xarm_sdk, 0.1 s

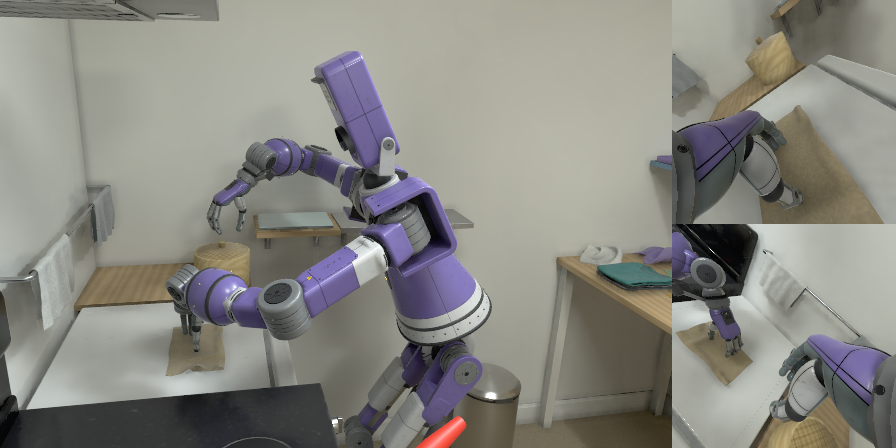R 453 -213 251, 0 0 -100, 95 30 0, 39, tips 15 20 124, 21 74 126, 4 74 125, -13 75 122. L 535 5 26, 0 0 -100, -11 99 0, 69, tips 15 -5 124, 21 -89 125, 4 -89 125, -13 -90 122. Base. Camera 380 1310 724, -15 -95 -29, -99 15 2
right.set_servo_cartesian([452.8, -212.6, 250.6, 179.8, -0.1, 107.6])
right.set_gripper_position(350)
right.move_thumb(14.6, 19.8, 124.2)
right.move_index(21.3, 74.2, 125.6)
right.move_middle(4.0, 74.4, 125.3)
right.move_ring(-12.6, 74.7, 121.8)
left.set_servo_cartesian([535.1, 4.7, 25.7, 179.9, 0.0, -173.9])
left.set_gripper_position(615)
left.move_thumb(14.6, -4.9, 124.2)
left.move_index(21.2, -89.4, 125.3)
left.move_middle(3.8, -89.3, 125.2)
left.move_ring(-12.9, -89.8, 121.6)
base.move(0.0, 0.0, 0.0)

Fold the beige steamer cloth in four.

right.set_servo_cartesian([452.6, -212.4, 250.3, 179.9, -0.1, 107.6])
right.move_thumb(14.8, 19.5, 124.2)
right.move_index(20.9, 73.8, 125.6)
right.move_middle(4.0, 74.5, 125.3)
right.move_ring(-12.6, 74.8, 121.8)
left.set_servo_cartesian([534.1, 4.7, 23.2, 180.0, 0.0, -173.9])
left.set_gripper_position(614)
left.move_thumb(14.6, -4.7, 124.2)
left.move_index(20.5, -89.3, 125.3)
left.move_middle(3.9, -89.4, 125.3)
left.move_ring(-12.9, -89.9, 121.6)
base.move(0.0, -0.3, 0.0)
